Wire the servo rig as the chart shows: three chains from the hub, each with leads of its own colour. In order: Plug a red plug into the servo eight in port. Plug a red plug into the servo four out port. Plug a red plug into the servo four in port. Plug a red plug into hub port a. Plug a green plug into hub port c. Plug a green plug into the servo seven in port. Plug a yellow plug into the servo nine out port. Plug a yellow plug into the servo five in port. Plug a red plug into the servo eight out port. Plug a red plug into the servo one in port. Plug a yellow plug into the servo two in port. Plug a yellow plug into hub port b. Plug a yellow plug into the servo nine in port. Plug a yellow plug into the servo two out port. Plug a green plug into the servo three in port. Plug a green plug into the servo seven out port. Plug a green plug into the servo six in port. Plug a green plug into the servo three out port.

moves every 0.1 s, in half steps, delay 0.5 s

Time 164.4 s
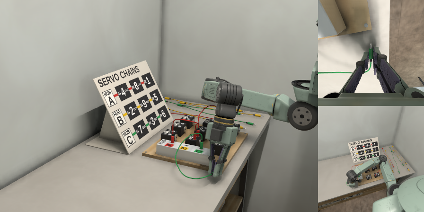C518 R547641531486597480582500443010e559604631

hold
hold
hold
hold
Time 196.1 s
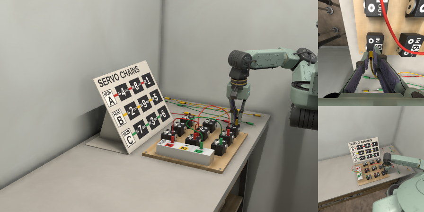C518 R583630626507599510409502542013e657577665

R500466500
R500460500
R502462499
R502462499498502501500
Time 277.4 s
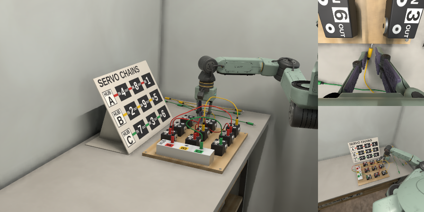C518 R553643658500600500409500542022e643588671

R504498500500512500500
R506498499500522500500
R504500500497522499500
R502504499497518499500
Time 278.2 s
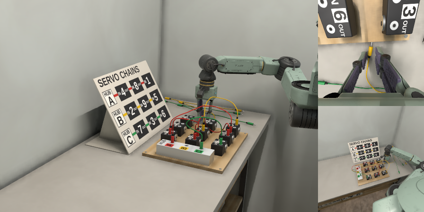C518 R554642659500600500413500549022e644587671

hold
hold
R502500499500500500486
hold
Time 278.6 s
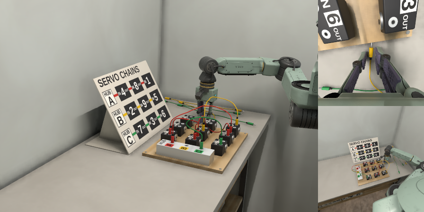C518 R555645659500600500418500557022e644588671

R500500500
hold
hold
hold
R500500500500500500497
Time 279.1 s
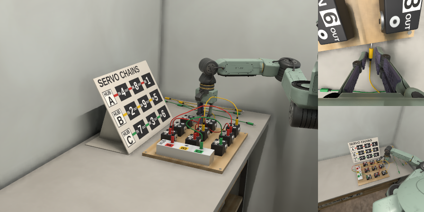C518 R555646658500600500418500557022e644588671

hold
hold
hold
hold
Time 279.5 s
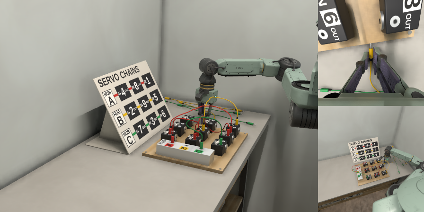C518 R555646659500600500418500557010e644588671

hold
R500490504507496497500
R499480507514492492500
R499478507521488488500
R497482508526484486500
R499488507528484485500
R500496504525486486500
R499510498516490491500
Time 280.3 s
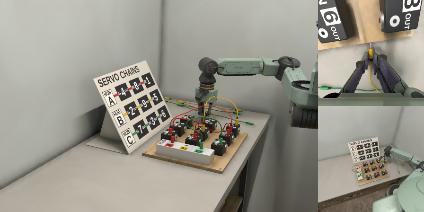C518 R555644659502600503417500555010e643587671

R497520493506494495500
R497516495504498498500
hold
R500500500
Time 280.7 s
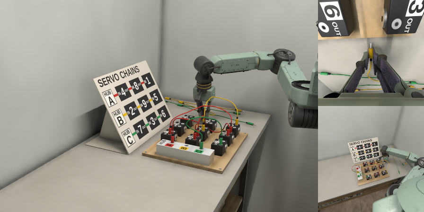C518 R554641660511597522411500545010e636579669

hold
hold
hold
R497498495498500501500
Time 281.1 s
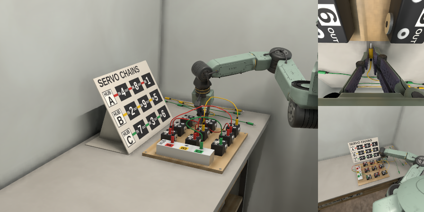C518 R554644660513595529409500542010e632577668

R495498489
R494500487
R495500489
R497500495498500501500
R500498496496500502500
R499496494495500503500
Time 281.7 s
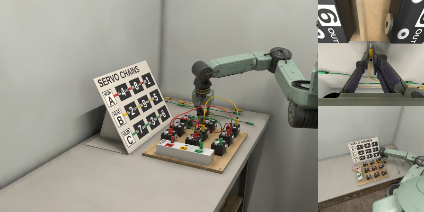C518 R554644659513595528409500542010e632577668

R497494495493500503500
R497492493491500504500
R496490491489500505500
R495490489487498506500
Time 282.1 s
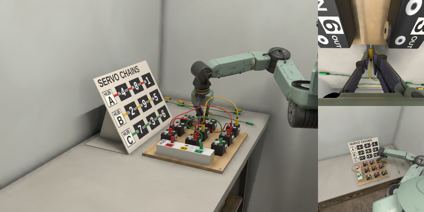C518 R553644658513595527409500542010e631577668

R492488488487498506500
R491490486485500507500
R492492486485500507500
R496492491487500506500
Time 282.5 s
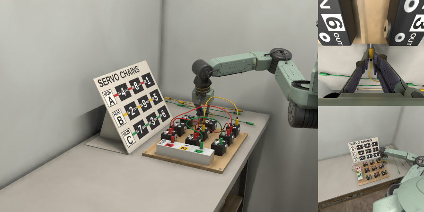C518 R553643658511596524410500543010e633578669

R498492490487500506500
R495494489487500506500
R495496489487500506500
R495498489487500506500
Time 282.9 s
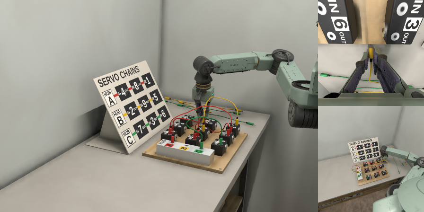C518 R552641656507599515409500542011e635580669

R495500489489500505500
R496502491493500503500
R498504496
hold
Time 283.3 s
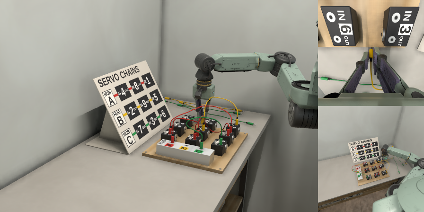C518 R551639654504600507409500542010e637582670

hold
R501502502
R502496504498500501495
R502480504
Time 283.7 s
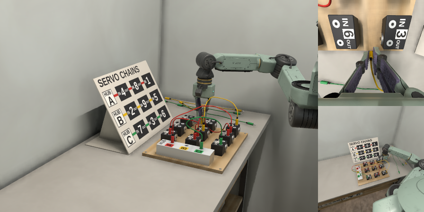C518 R550638652500600500409500542010e639585671

R501464502
R500458500
R495456498
R488454492
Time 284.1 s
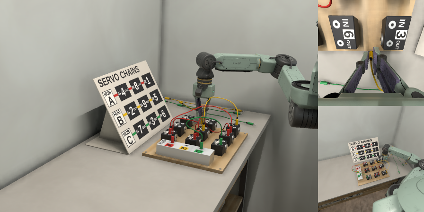C518 R550638652500600500409500542010e639585671

R477456484
R467470476505500496500
R457482469510500493500
R448490458513500494500
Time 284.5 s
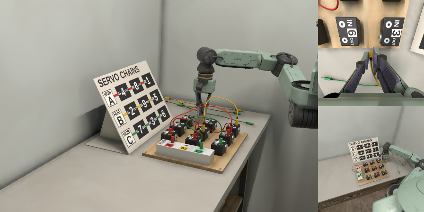C518 R551632653499600499409500542010e639582670

R443492447513498494500
R446492439513498494500
R453496436511500495500
R459498431507500497500
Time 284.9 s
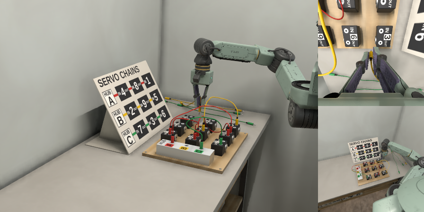C518 R545623648502600501409501542010e629575667

R465500428
R468500431
R473498442
R482498460
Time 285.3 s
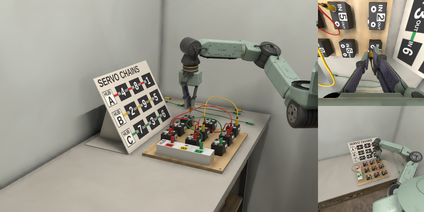C518 R533621637507599511409502542010e611569661

R489502476
R496518486
R499530494
R499522498
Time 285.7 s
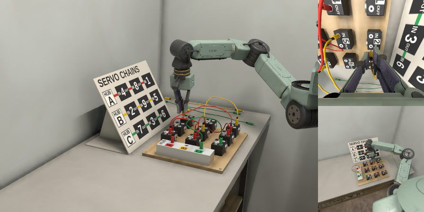C518 R526621623508599513409502542010e601568656

R500506500
hold
hold
R501502502
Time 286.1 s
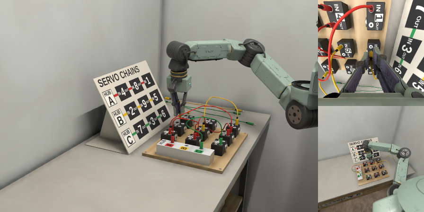C518 R523622617508599513409502542010e597568654

R501504502
R501506502
R502506499
R502508499
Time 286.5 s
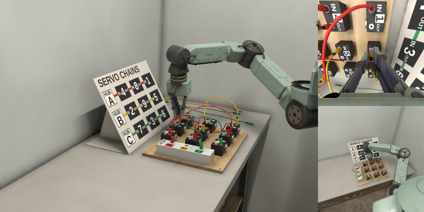C518 R523625617508599513409502542010e596569655

R501510502
R501512502
R502516504
hold
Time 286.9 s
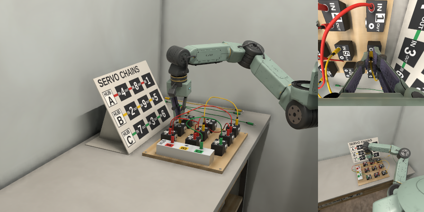C518 R523626617508599513409502542010e596569655

R501506502
hold
hold
R501510502
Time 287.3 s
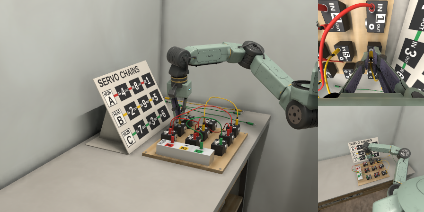C518 R523627617507599513409501541010e597570655

R503514501
R501518502
R501522502
R500524504
R500526504
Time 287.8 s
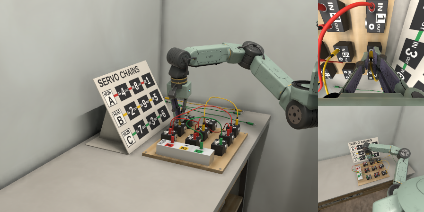C518 R523627617507599513409501542010e596570655

R502522504
hold
hold
R502510504
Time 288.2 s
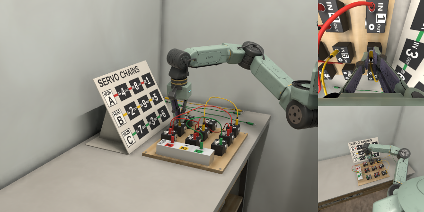C518 R523629617507599513409501541010e596571655

R502500504
R502498504
hold
hold
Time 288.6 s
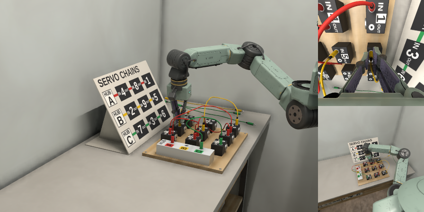C518 R523629617507599514409501541010e596571655

hold
R501500502502502499514
R501500502502502499506
R502500504500500500500
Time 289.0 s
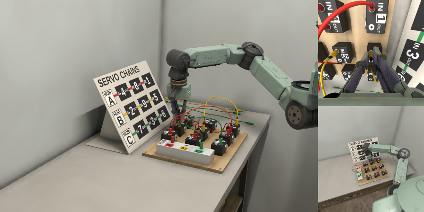C518 R523629617508599513409502541010e596571655

hold
hold
hold
hold
R500500500500500500484
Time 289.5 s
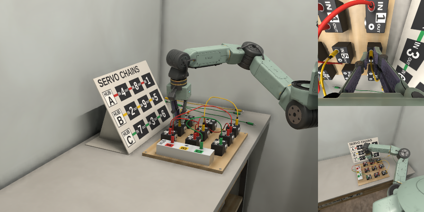C518 R524629617508599513409502542016e596571655

hold
hold
hold
hold
hold
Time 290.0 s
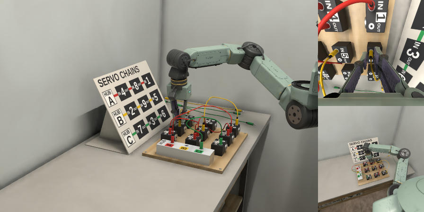C518 R524629617508599513409501542016e597571656

hold
hold
R500504500
R500508500
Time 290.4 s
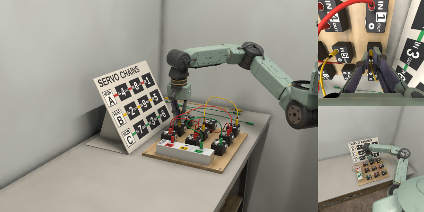C518 R524629617508599513409502542010e597571656

R500512500
R498514501
R498514501
hold
hold
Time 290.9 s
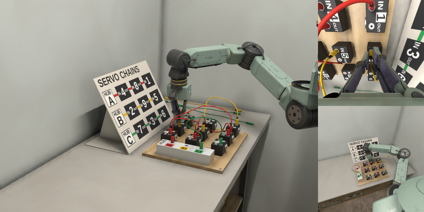C518 R524629617508599513409501542009e596571656

R498508501
R500502500500500500514
R500500500500500500513
hold
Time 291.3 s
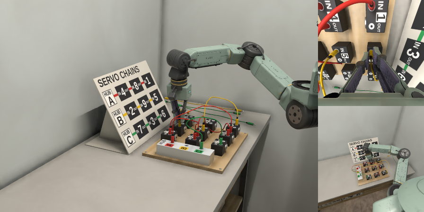C518 R524629617508599513409501542009e596571655

hold
hold
hold
R500484500
R500466500
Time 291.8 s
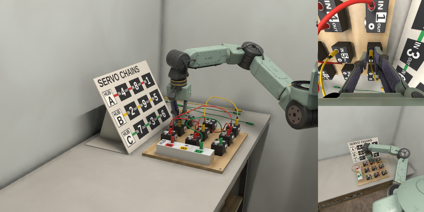C518 R524629617508599514409502542021e596571655

R500458500
R500460500
R500460500498502501500
R501458502496506502500
R502456508496510502500e505502502
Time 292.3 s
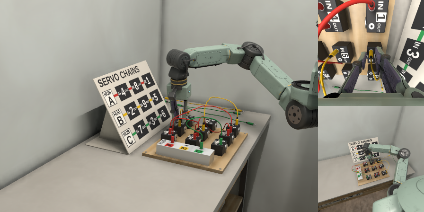C518 R524628617508599513409502542022e596570655

R500456513495514504500e502514510
R499462518494516505500
R501470522495518504500
R504482522497520503500
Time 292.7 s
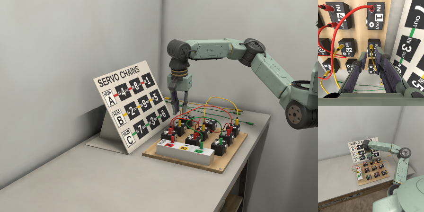C518 R524617617507599512410501543022e598566654

R504494522499522503500
R503498525498524501500
R504498527498526501500
R504496529499526503500
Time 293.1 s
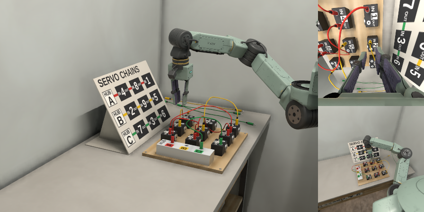C518 R524609620505600508415500552022e600567655

R507496530501528502500
R505496531501528502500
R506498532499528503500
R507498539499532503500
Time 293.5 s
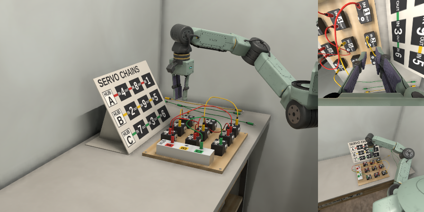C518 R525607626505600505425500566022e603566656

R508496541499532503500
R509496540499532503500
R511498543499532503500
R512498545498534501500
